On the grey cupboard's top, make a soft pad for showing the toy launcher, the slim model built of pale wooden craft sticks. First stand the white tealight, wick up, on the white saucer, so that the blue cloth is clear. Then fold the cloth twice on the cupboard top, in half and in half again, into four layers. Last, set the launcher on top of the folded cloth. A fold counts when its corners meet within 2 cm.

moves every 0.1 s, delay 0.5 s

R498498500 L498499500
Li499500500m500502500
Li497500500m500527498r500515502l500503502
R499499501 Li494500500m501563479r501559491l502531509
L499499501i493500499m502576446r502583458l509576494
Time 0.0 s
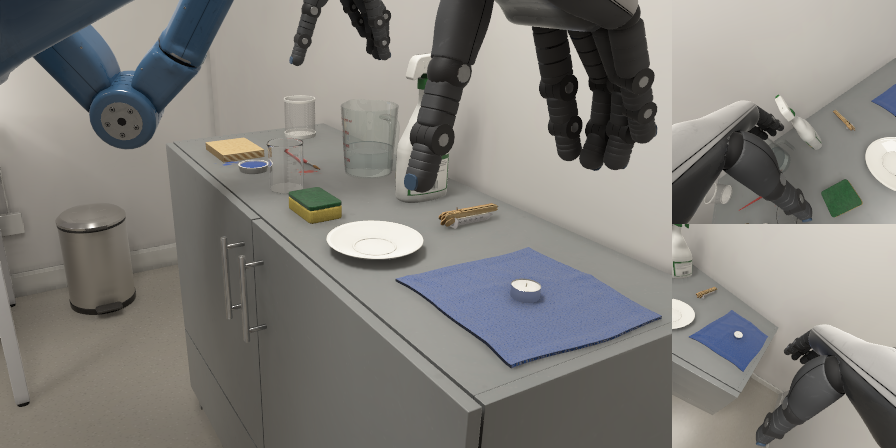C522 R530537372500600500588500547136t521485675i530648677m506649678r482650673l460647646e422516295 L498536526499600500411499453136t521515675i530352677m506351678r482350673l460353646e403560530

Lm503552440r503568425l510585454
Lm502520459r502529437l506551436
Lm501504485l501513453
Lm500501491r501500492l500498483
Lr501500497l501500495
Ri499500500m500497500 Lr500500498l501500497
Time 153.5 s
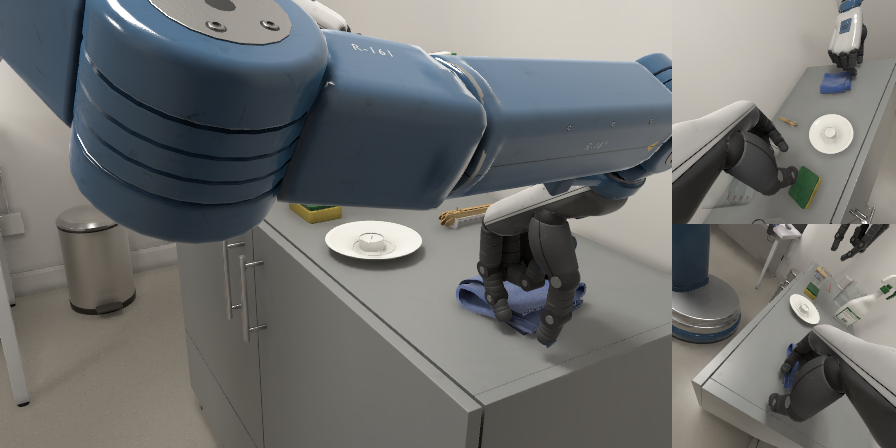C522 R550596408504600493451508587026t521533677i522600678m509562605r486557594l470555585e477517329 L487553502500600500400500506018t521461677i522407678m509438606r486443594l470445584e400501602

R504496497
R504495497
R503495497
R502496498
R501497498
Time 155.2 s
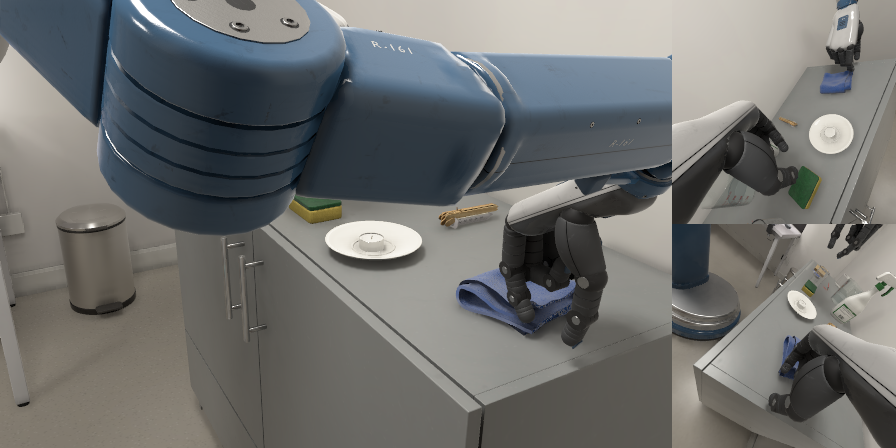C522 R556594406505600493451509587026t521533677i522600678m509562605r486557594l470555585e478516330 L487553502500600500400500506018t521461677i522407678m509438606r486443594l470445584e400501602

R490491497
R489488498
R491490499
hold
hold
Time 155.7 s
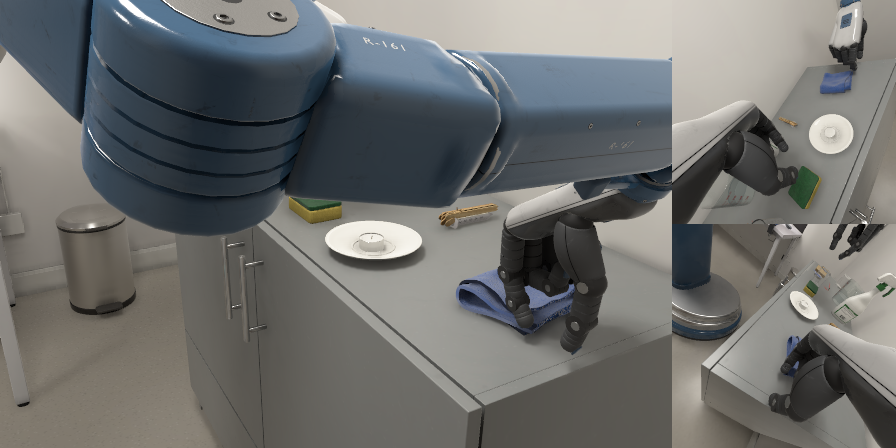C522 R554594403505600493451509587026t521533677i522600678m509562605r486557594l470555585e477515327 L487553502500600500400500506018t521461677i522407678m509438606r486443594l470445584e400501602

hold
R499499500
hold
R499499499 L498499500
hold
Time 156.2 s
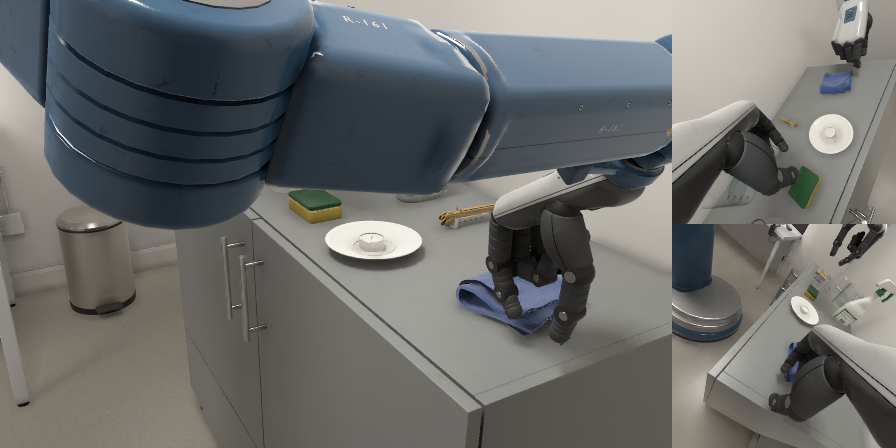C522 R550591402505600493451509587026t521533677i522600678m509562605r486557594l470555585e475513324 L487553502500600500400500506018t521461677i522407678m509438606r486443594l470445584e400501602

hold
hold
R497492505
R494485511500499500500
R492481518500496500500
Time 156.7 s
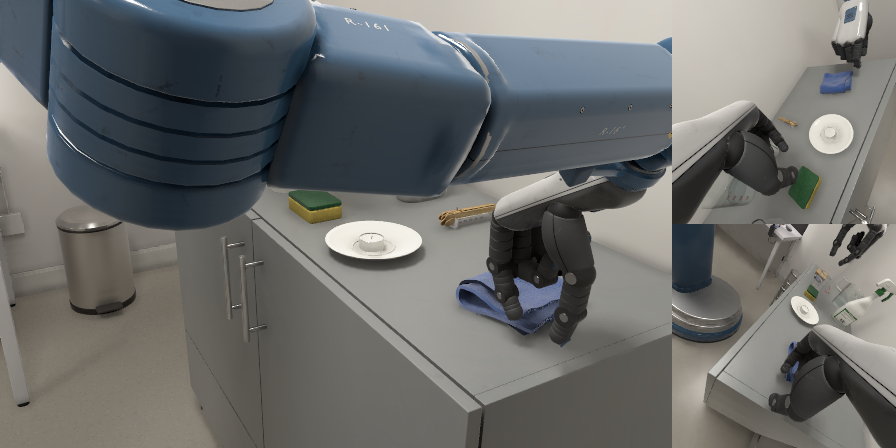C522 R551591402505600493451509587026t521533677i522600678m509562605r486557594l470555585e475513324 L487553502500600500400500506018t521461677i522407678m509438606r486443594l470445584e400501602

R491484522499492499500
R491490524499487499500
R492495524498484499500
R493497523498483499500
R493498523498483499500
R492500523498484499500
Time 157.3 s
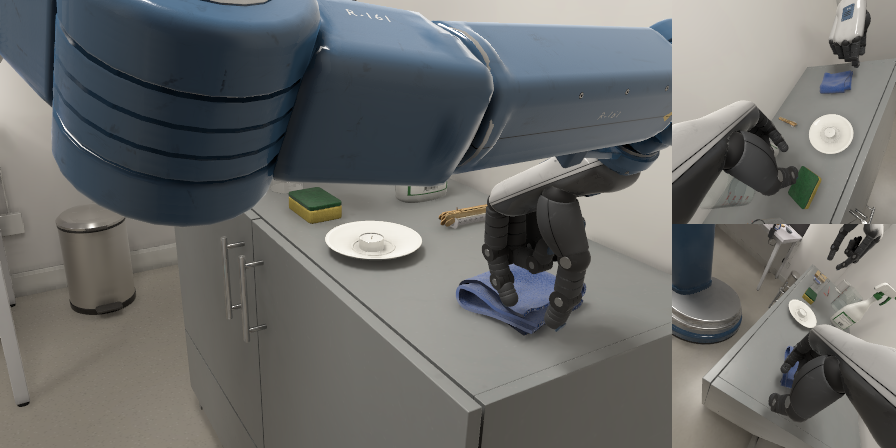C522 R549586407505600493448509585026t521533677i522600678m509562605r486557594l470555585e477513326 L487553502500600500400500506018t521461677i522407678m509438606r486443594l470445584e400501602

R492502523499485499500
R493507518499490499500
R495512511e506506515
R497514505
R499512502
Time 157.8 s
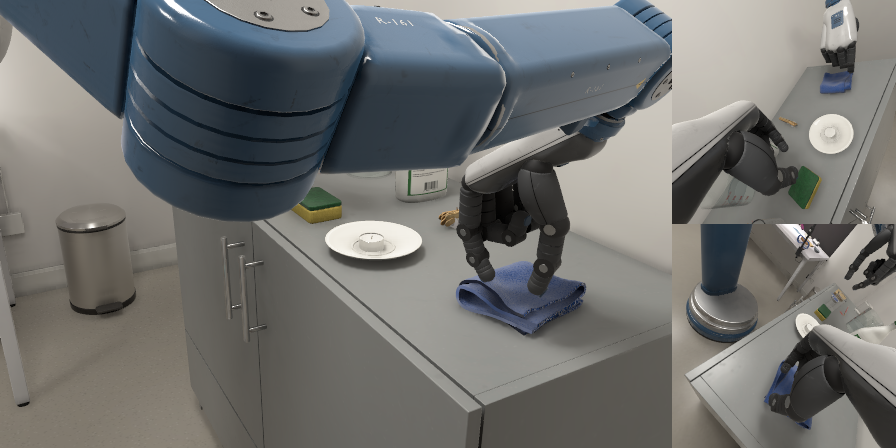C522 R546585418510599492427513567026t521533677i522600678m509562605r486557594l470555585e483517336 L487553502500600500400500506018t521461677i522407678m509438606r486443594l470445584e400501601

R499511501
R499510501
R498509500500500500500
R498507500
R498506500
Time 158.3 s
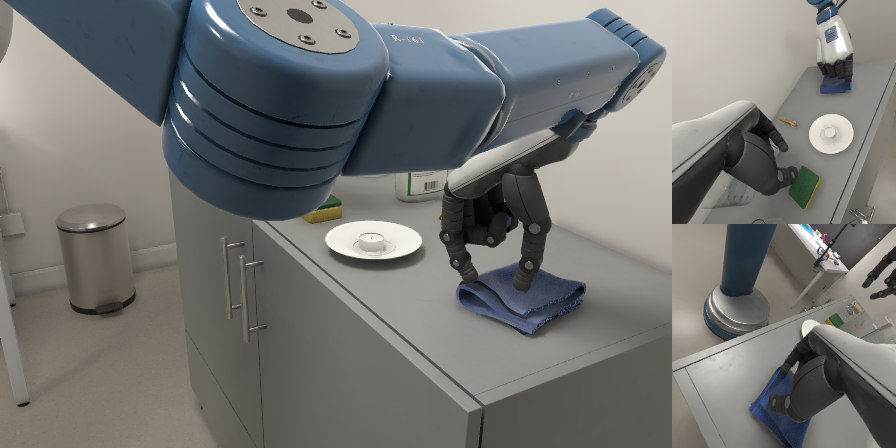C522 R544590425511599492420514558026t521533677i522600678m509562605r486557594l470555585e485519341 L487553502500600500400500506018t521461677i522407678m509438606r486443594l470445584e400501601

R499504501
R499502501
hold
R498499500
hold
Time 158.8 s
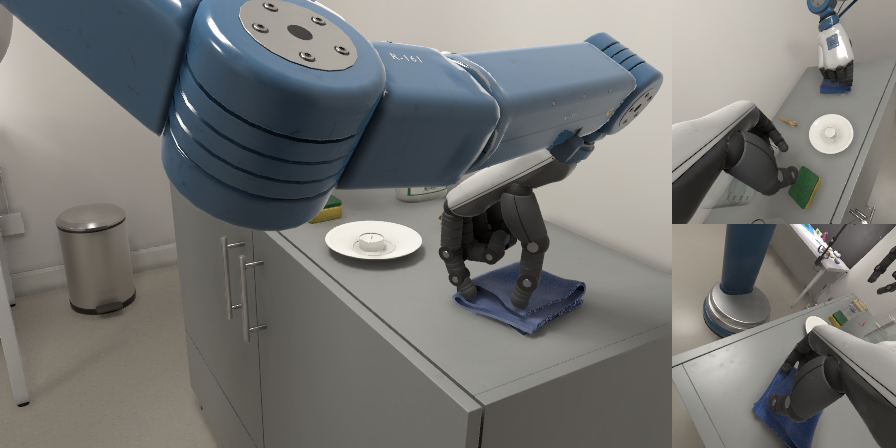C522 R544595425511599492420514558026t521533677i522600678m509562605r486557594l470555585e484521342 L487553502500600500400500506018t521461677i522407678m509438606r486443594l470445584e400501602

Ri499500501
hold
R499499500t500498500i499502501
Ri500502500
R500499499501500501500t500497500i500503500
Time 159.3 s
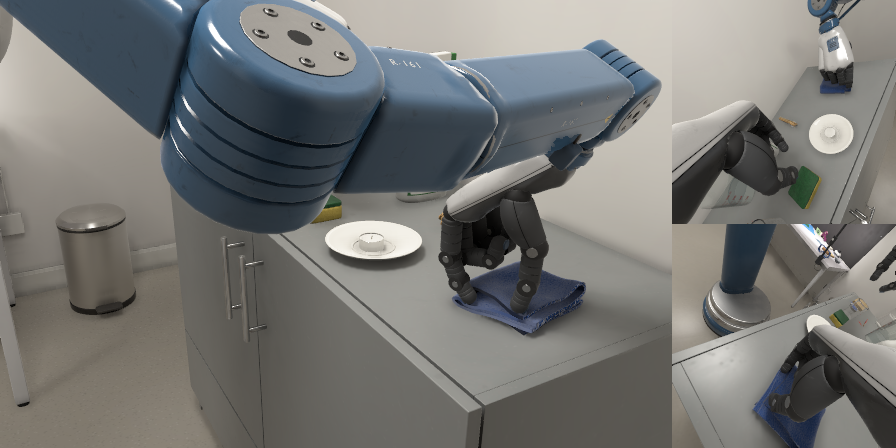C522 R544596425511599492420514558026t521533677i521600678m509562605r486557594l470555585e484521343 L487553502500600500400500506018t521461677i522407678m509438606r486443594l470445584e400501601

Rt500496500i500504500
R500499499
R500499500t501495500i500505500
R500499500500500501500t501497500i500504499
R500499500t501494500i500506499
Rt500495500i499506500
hold
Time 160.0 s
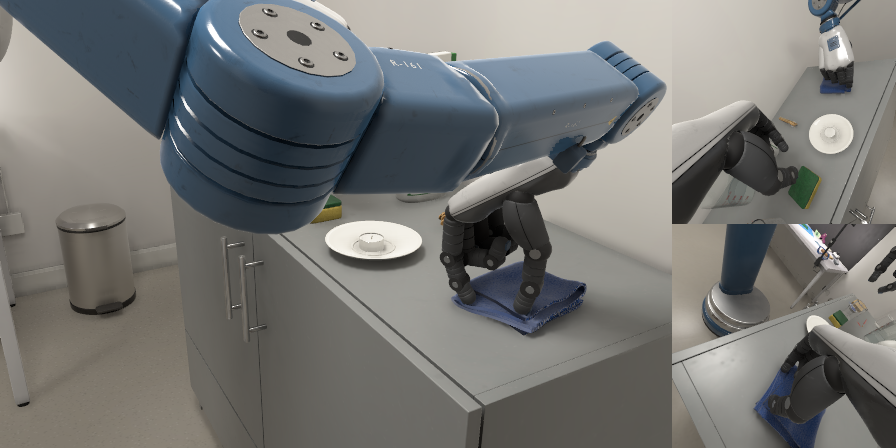C522 R545596424510599493420512558031t521530677i521603678m509562605r486557594l470555585e484521343 L487553502500600500400500506018t521461677i522407678m509438606r486443594l470445584e400501601

hold
Rt499501500i500501500
Rt500507500i501495500m500500499r500500498l500500499
R499498500t500512499i501490499m500499495r500500496l501500496
R499492500t501513498i502488498r500500496l501501496
